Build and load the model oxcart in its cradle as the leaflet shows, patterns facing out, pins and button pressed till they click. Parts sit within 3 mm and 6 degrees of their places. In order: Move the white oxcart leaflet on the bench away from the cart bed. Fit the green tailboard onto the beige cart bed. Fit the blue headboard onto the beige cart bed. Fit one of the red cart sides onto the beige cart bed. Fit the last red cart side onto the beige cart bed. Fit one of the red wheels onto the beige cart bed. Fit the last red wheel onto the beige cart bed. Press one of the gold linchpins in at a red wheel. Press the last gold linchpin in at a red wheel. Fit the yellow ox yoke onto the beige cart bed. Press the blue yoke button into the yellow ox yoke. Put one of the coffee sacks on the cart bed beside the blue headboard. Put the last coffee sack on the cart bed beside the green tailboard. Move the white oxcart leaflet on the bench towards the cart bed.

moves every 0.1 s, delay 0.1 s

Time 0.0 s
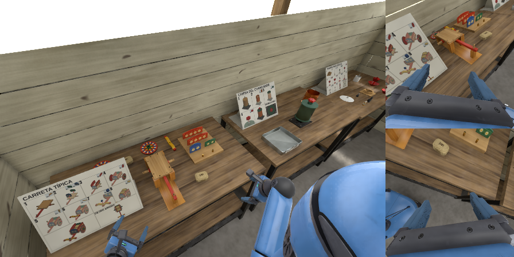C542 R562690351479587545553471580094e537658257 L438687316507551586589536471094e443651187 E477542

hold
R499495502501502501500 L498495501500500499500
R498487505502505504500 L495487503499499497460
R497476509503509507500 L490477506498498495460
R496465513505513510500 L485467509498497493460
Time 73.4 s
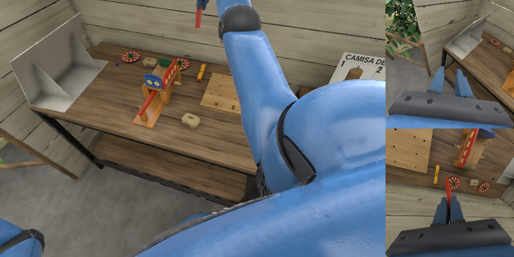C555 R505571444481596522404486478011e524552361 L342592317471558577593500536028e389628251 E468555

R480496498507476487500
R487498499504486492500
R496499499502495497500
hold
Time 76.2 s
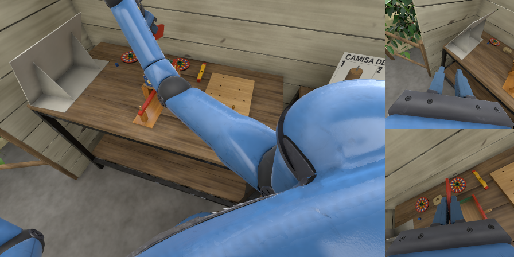C555 R458590438524570568587515453011e484589342 L342592317471558577593500535028e389628251 E468555

R483541490502492491500
R484548488501498497500
R488546489
R493538491
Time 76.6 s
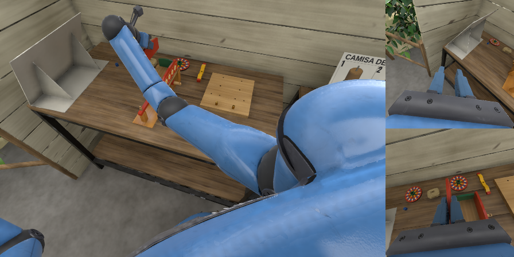C555 R451606434525564573594500467011e482602335 L342592317471558577593500535028e389628251 E468555

R496528493
R498516496
R500506498
hold
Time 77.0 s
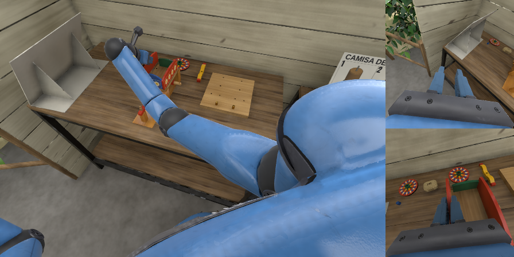C555 R449619431525564573594500467011e483608331 L342591317471558577593500535028e389628251 E468555

hold
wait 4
R501500500
R502502499
R503503498
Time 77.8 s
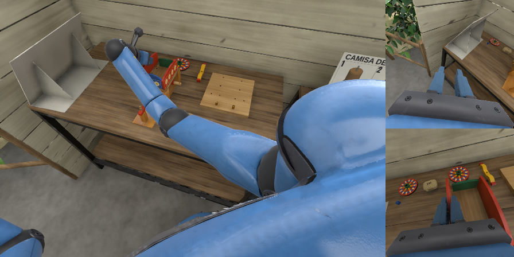C555 R449620431525564572594500467011e483608331 L342592317471558577593500535028e389628251 E468555

R503504499
R502504499
R501504499
R500504500
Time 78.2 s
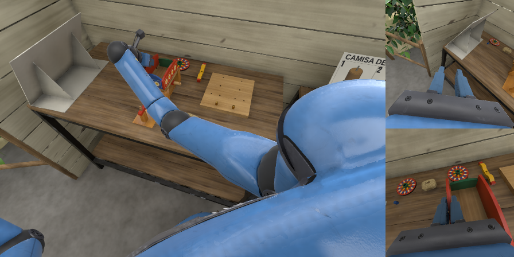C555 R450622431525564572594500467011e484610330 L342592317471558577593500535028e389628251 E468555

R500504500
R500504500
R500505500
hold
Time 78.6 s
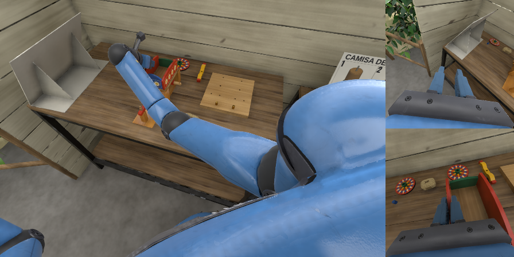C555 R450624431525564572594500467011e484611330 L342591317471558577593500535028e389628251 E468555

R500501499
hold
R500501500
hold
R500501500499500500517
hold
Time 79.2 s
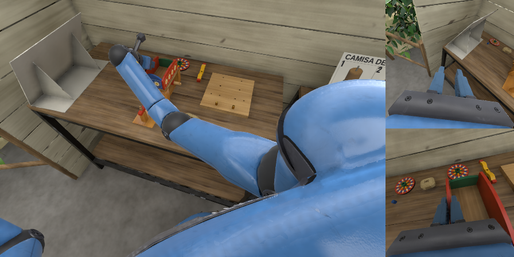C555 R450624431525564572594500467011e484611330 L342591317471557577593500535028e389628251 E468555

hold
hold
hold
hold
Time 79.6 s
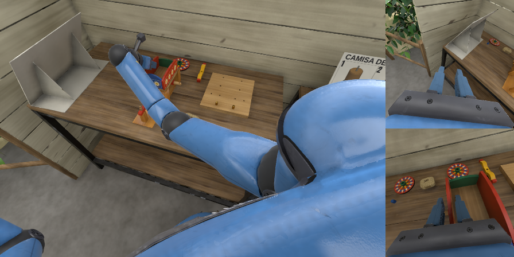C555 R450625430525565572594500467028e484611330 L342592317471558577593500535028e389628251 E468555

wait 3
R499492496
R498484492
R498479489
R499478490501501502500
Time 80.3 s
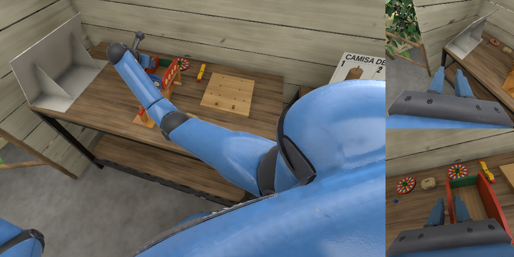C555 R450621429525565572594500467028e484611329 L342592317471558577593500535028e389628251 E468555

R504484497501506508500
R510493504501511514522
R516496510501515520500
R519497512501518523500
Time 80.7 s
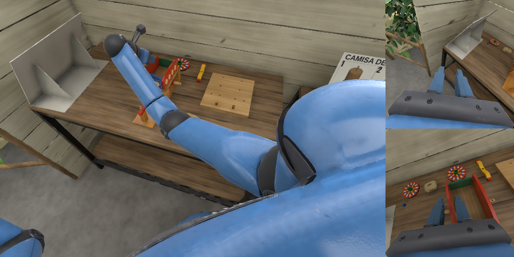C555 R451615427524566571590512459028e484610330 L342592317471557577593500535028e389628251 E468555

R519496512501519524500
R519496511501519524500
R520497510500520523500
R520498510500520523500
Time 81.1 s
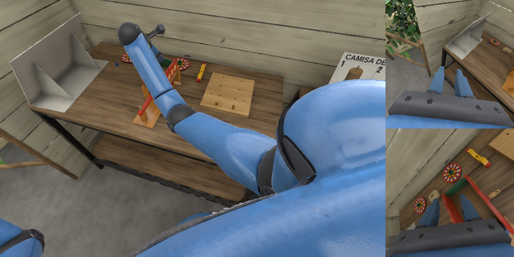C555 R460613432518572567565542437050e489609335 L342591317471558577594500535028e389628251 E468555

R520498510500520523500
R520498510500520522500
R521498509499521522500
R521498508499521522500
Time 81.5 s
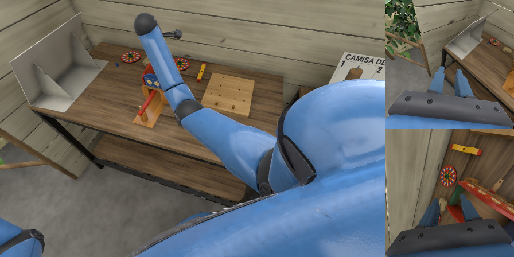C555 R469613437512577563525559423050e495608340 L342591317471558577594500535028e389628251 E468555

R520498508499521522500
R520499508499521522500
R521499508499522522500
R521500507498522521500
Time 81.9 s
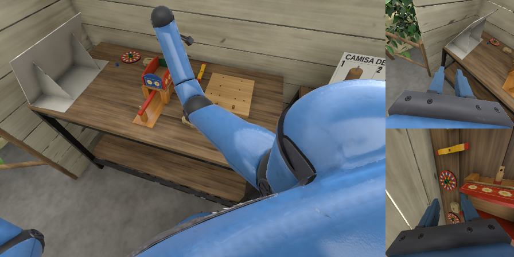C555 R478612440505581559478559422050e502607343 L342592317471558577594500535028e389628251 E468555

R521500507497521521500
R520500507498521521500
R521500506498522521500
R521501505497522521500
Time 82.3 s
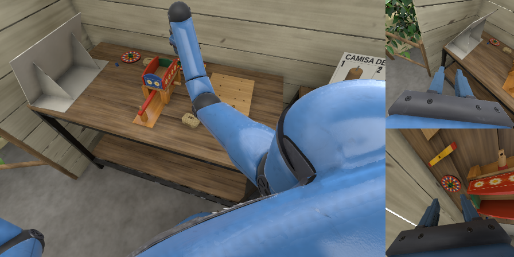C555 R487612443497582557437543435050e509607346 L342591317471558577594500535028e389628251 E468555

R521501505496522521500
R520501505496522521500
R520501505496522521500
R521502505496522520500
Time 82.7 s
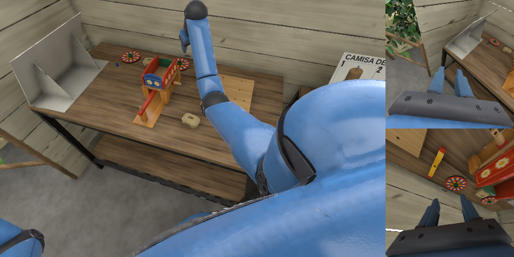C555 R496613445489583555409514461050e517608348 L342591317471558577594500535028e389628251 E468555

R521503504495522520500
R521503504495522521500
R521503504495522521500
R521503503495521520500
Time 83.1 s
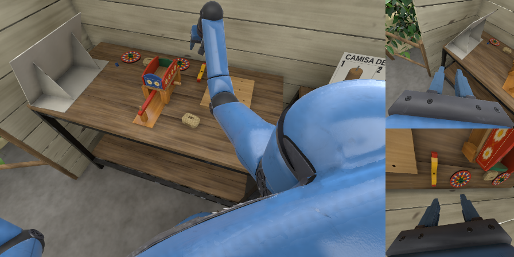C555 R506614447482582555402482495050e524609348 L342592317471558577594500535028e389628251 E468555

R521503503494521520500
R521503503494522521500
R520504502494522521500
R520505502494521521500
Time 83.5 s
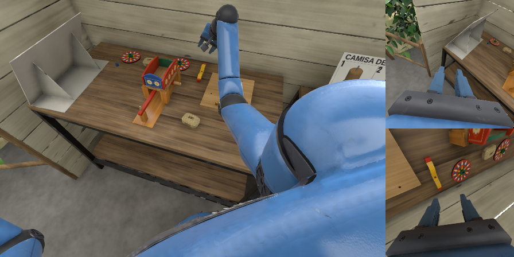C555 R515616449475579556416453528050e532611348 L342591317471558577594500535028e389628251 E468555

R521505502493521521500
R521505501493521521500
R520506501493520521500
R520506501493520521500
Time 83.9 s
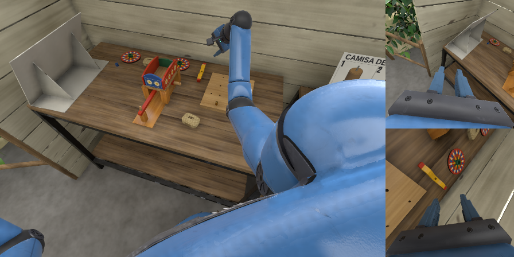C555 R524618449468575558449435557050e539614346 L342591317471558577594500535028e389628251 E468555

R520506501492520522500
R520506500492520522500
R520508499492519522500
R520508500492519522500
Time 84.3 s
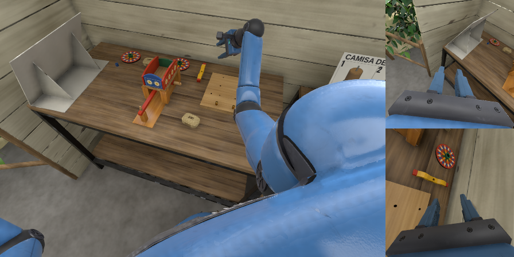C555 R533621449462570560493433574050e545616344 L342591317471558577594500535028e389628251 E468555

R520507500491519522500
R519508499491519522500
R519509498491518523500
R519509498492518523500
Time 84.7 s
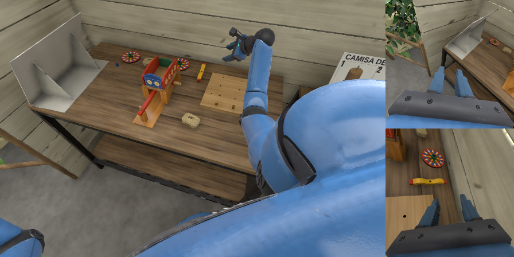C555 R542625449457563564537448577050e550619340 L342591317471558577594500535028e389628251 E468555

R519509498492518523500
R518509498491517523500
R517509498492514521500
R515508498493512518500
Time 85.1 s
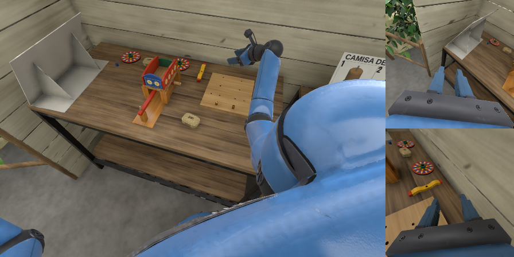C555 R550629448453556569571477567050e555623336 L342591317471558577594500535028e389628251 E468555

R510506499495509514500
R507503499497506509500
R503502499498503504500
hold
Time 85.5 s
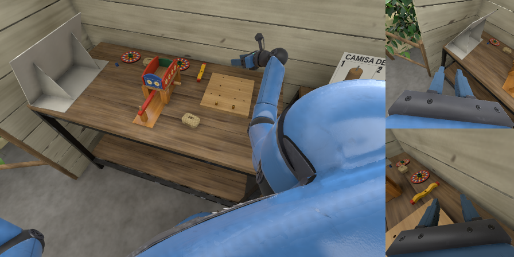C555 R555632447452550572583499556050e557625333 L342591317471558577593500535028e389628251 E468555

hold
hold
R500497500 L500497500
R500490500e500492499 L500491500e500491500
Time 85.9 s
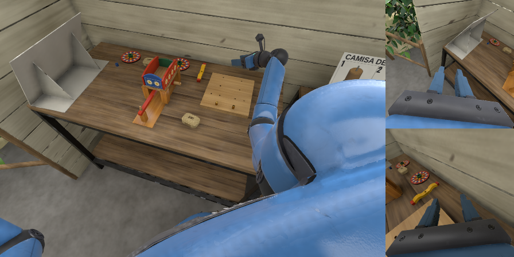C555 R555632447452550572583500556050e557625333 L342591317471558577593500535028e389628251 E468555

R500482500e500483499 L500483500e501483500
R500477499e500479500 L500477499e500478500
R500476499e500479500 L501476499e498477501
R500477500e500480500 L500477499e498478501
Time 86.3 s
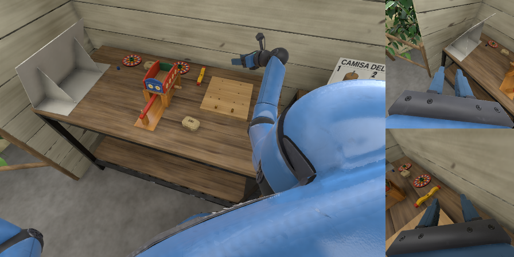C555 R555631447452550572583500556050e557626333 L342591317471558577593500535028e389629251 E468555

R500482500e500481499 L500482500e501481499
R500490500e500486498 L500490500e504488498
hold
hold
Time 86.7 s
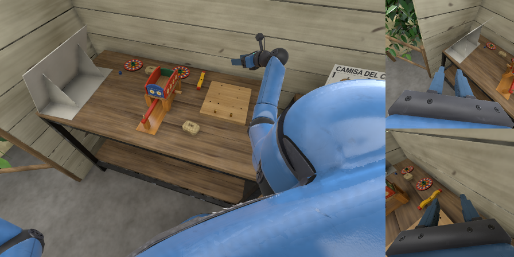C555 R555632447452550572583500556050e557625333 L342592317471558577593500536028e389629251 E468555

hold
hold
hold
B501501500
B505504500
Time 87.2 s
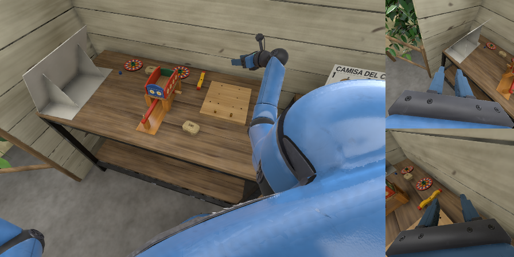C555 R555632447452550572583500556050e557625333 L342592317471558577593500535028e389628251 E468555

B509508500
R498500500500500500500 B514512500
B518516501
B523519501
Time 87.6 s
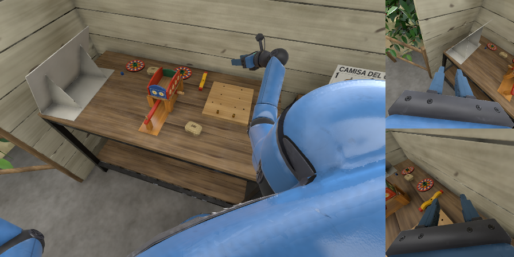C555 R555632447452550572583500556050e556625333 L341591317471557577593500536028e388629251 E468555

B526521500
B528524500
R500500501 B530526500
B533527500
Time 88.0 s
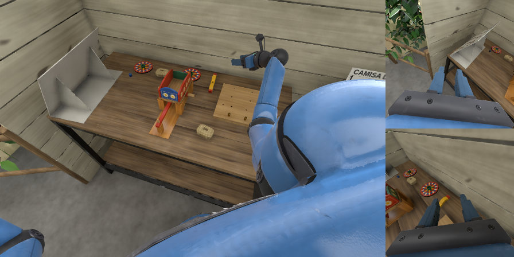C555 R555632447452550572583500556050e557625333 L342591317471558577593500535028e389628251 E468555

B534529500
B535530500
B535529500
B534528501
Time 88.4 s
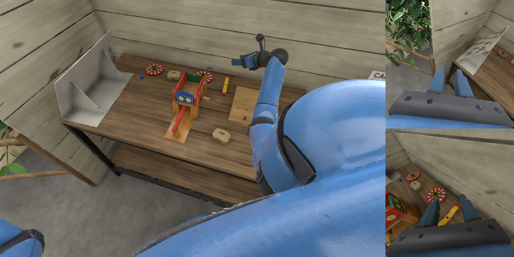C555 R555632447452550572583500556050e557625333 L342591317471558577593500535028e389628251 E468555

B532528500
B531526500
B528524500
B525521501
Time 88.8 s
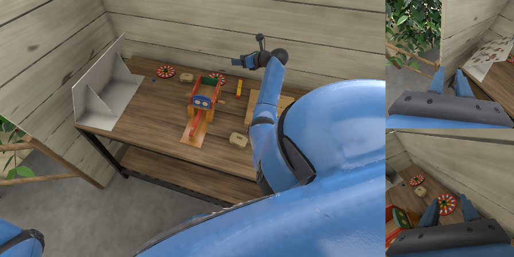C555 R555632447452550572583500556050e557625333 L342592317471558577594500535028e389628251 E468555

B522518500
B519515500
B514512500
B509508500
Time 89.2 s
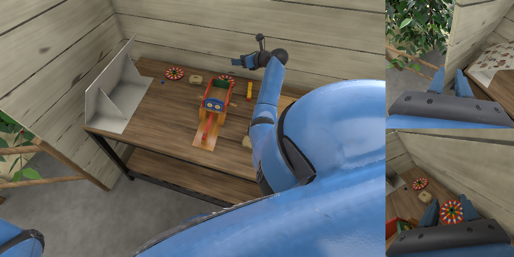C555 R555632447452550572583500556050e557625333 L342592317471558577594500535028e390628251 E468555

B504504500
hold
hold
hold
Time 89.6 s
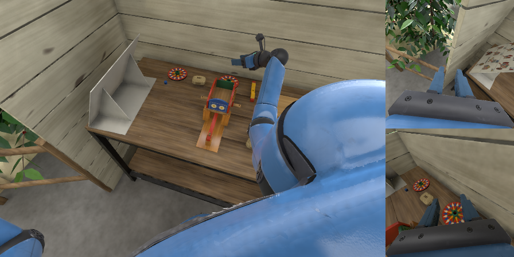C555 R555632447452550572583500556050e557625333 L342592317471558577594500535028e390628251 E468555

hold
R499500500
L499500500
hold
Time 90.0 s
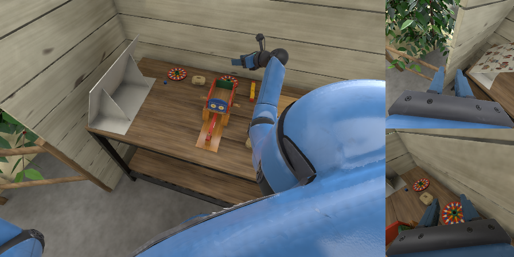C555 R555632447452550572583500556050e557625333 L342592317471558577593500535028e389628251 E468555

hold
hold
R500501500
R500507500
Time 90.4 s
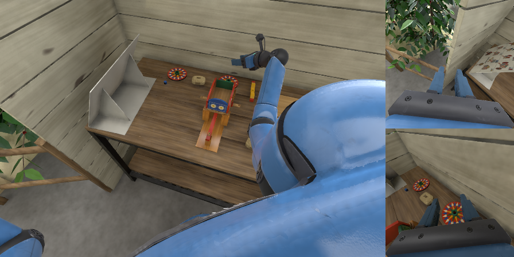C555 R555632447452550572583500556050e557625333 L341591317471557577593500535028e389628251 E468555

R500515500
R500526500
R500534500
R501538500
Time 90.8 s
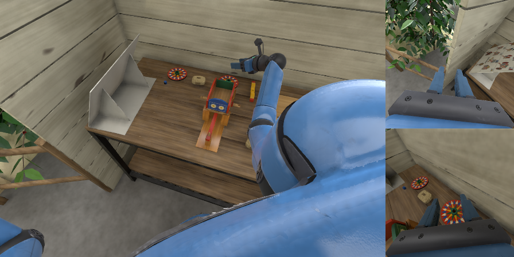C555 R555638447452550572583500556050e557626332 L342591317471558577593500535028e389628251 E468555

R501537500
R501529500
R500519500
R500509499
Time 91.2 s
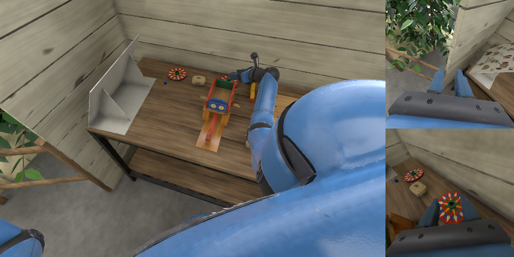C555 R555654447452550572583500556050e556628330 L342591317471558577593500535028e389628251 E468555

hold
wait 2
R500500500
hold
hold
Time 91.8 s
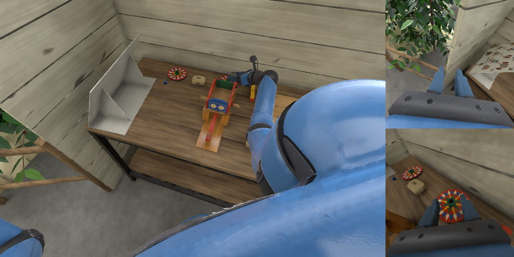C555 R555657447452550572583500556050e556628330 L342591317471558577593500535028e389628251 E468555

R498505503
R496511506
R494513508
R493514509500501500500
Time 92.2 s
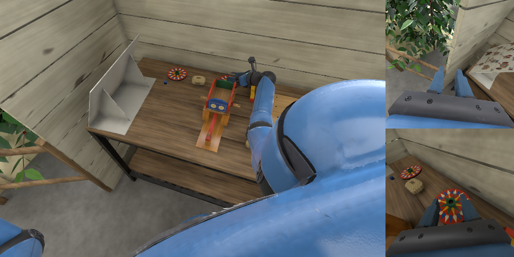C555 R554660449452550572583500556050e556627331 L342591317471557577593500535028e389628251 E468555

R494513508
R496511506
R497509505
R497508505
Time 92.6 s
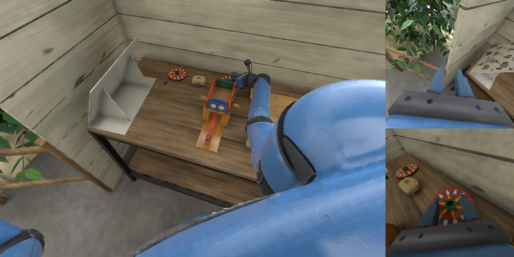C555 R552666452452550572583500555050e555624335 L342591317471558577593500535028e389628251 E468555

R498505504
hold
hold
R500499499500500500460
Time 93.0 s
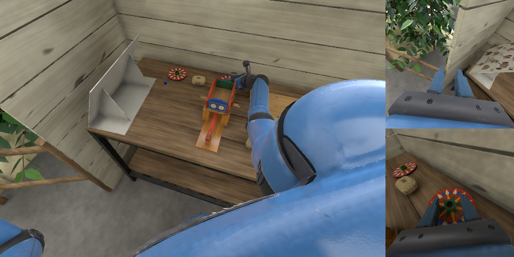C555 R551667454452550572583500555050e555622337 L342591317471558577593500535028e389628251 E468555

R500499499500500500460
R500500500500500500460
R500500500
R500499500500500500461
